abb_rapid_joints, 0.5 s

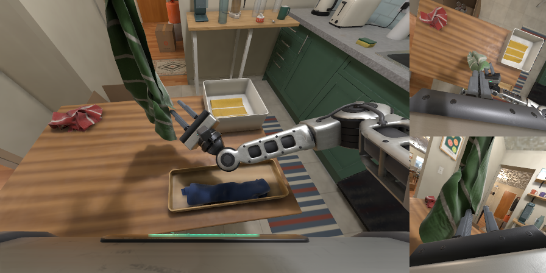R joints 67 25 -113 113 119 62 -96, 421 81 1053, 69 69 22, 47 -66 59, 26. L joints 142 30 -99 89 120 -106 71, 402 141 1332, 22 10 -97, 22 -97 -5, 2. Torso joints 476. Base. Head 0 54. Camera 113 0 1339, 58 0 -81, 0 -100 0
T_ROB_R: MoveAbsJ [67.1,24.8,-113.4,113.2,118.8,61.9,-96.3], vmax, fine, tool0;
T_ROB_R: g_MoveTo 26.0;
T_ROB_L: MoveAbsJ [141.5,30.1,-99.3,89.5,120.5,-105.8,71.2], vmax, fine, tool0;
T_ROB_L: g_MoveTo 1.9;
Set_torso [476.2];
Set_base [0.0,0.0,0.0];
Set_head [0.0,54.3];

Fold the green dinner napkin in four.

T_ROB_R: MoveAbsJ [67.3,22.6,-112.2,111.1,120.4,61.1,-96.7], vmax, fine, tool0;
T_ROB_L: MoveAbsJ [141.5,30.1,-99.3,89.5,120.5,-105.8,71.3], vmax, fine, tool0;
T_ROB_L: g_MoveTo 0.0;
Set_base [0.0,0.1,0.0];
